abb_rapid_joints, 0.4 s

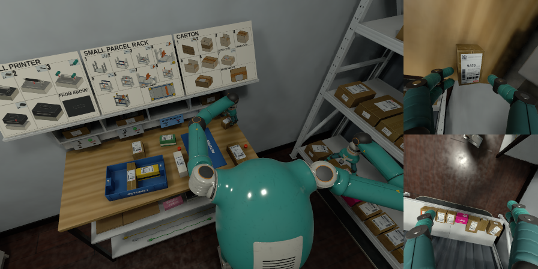R joints -42 64 66 130 -91 93 158, 199 -520 71, 0 0 -100, 87 50 0, 126, tips 0 -75 146, 12 74 147, -12 74 147. L joints 111 28 -73 59 -106 79 84, 672 -6 67, 29 -3 -96, 85 47 24, 61, tips 0 40 145, 12 -39 147, -12 -38 146. Torso joints 388. Base. Camera -365 265 1084, 67 -5 -74, -11 -99 -3
T_ROB_R: MoveAbsJ [-42.1,63.9,65.9,129.9,-91.0,92.9,157.8], vmax, fine, tool0;
T_ROB_R: g_MoveTo 126.1;
T_ROB_R: Set_thumb [0.0,-74.9,145.6];
T_ROB_R: Set_index [11.5,73.7,146.7];
T_ROB_R: Set_middle [-11.5,73.7,146.7];
T_ROB_L: MoveAbsJ [111.1,27.8,-72.5,58.9,-105.7,78.6,84.1], vmax, fine, tool0;
T_ROB_L: g_MoveTo 61.4;
T_ROB_L: Set_thumb [0.0,39.9,145.4];
T_ROB_L: Set_index [11.5,-38.6,146.7];
T_ROB_L: Set_middle [-11.5,-38.5,146.5];
Set_torso [387.7];
Set_base [0.0,0.0,0.0];

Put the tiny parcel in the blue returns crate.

T_ROB_R: Set_index [11.5,73.6,146.8];
T_ROB_R: Set_middle [-11.5,73.6,146.8];
T_ROB_L: MoveAbsJ [109.5,26.1,-71.1,53.2,-102.6,77.9,79.9], vmax, fine, tool0;
T_ROB_L: g_MoveTo 61.8;
T_ROB_L: Set_thumb [0.0,39.8,145.4];
T_ROB_L: Set_middle [-11.5,-38.8,146.5];
